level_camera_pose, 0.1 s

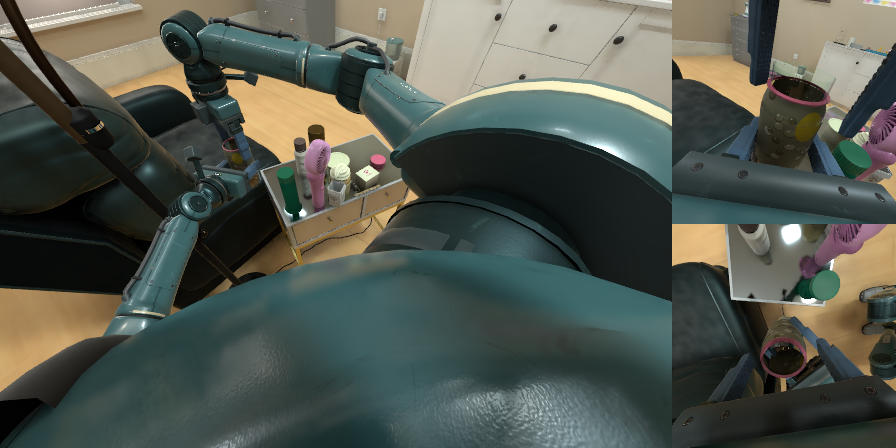R -246 342 467, 0 100 0, 71 0 -70, 87. L -246 403 472, 21 24 95, 98 0 -22, 59. Camera 571, 0 83 56, 100 0 0
R438586367500600500571500430087 L439601368521524595598500478059

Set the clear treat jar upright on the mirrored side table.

R438585367500600500571500430047 L439601368521524595598500478050
